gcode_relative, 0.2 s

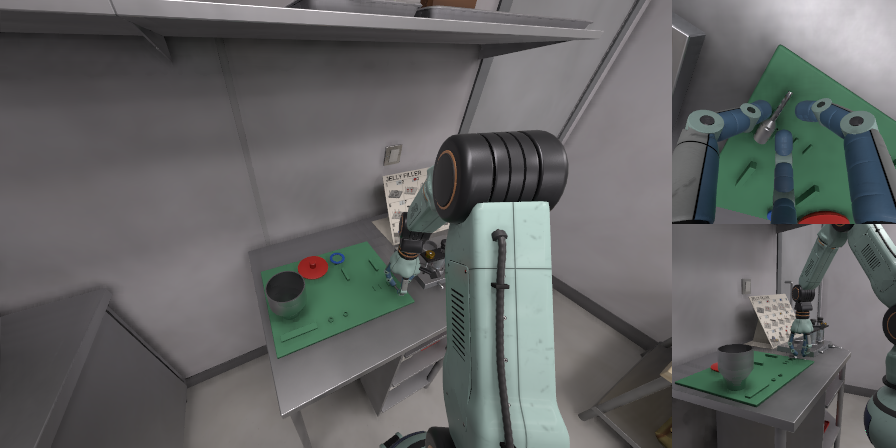R 360 -252 49, 0 0 -100, 9 100 0, 26, tips 0 -22 147, 18 10 146, -18 10 147. Base. Camera 48 167 665, 70 -39 -60, -49 -87 0

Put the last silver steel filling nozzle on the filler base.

G91 G1 X2.0 Y0.7 Z-1.2 A0.0 B0.0 C0.0 S27.5
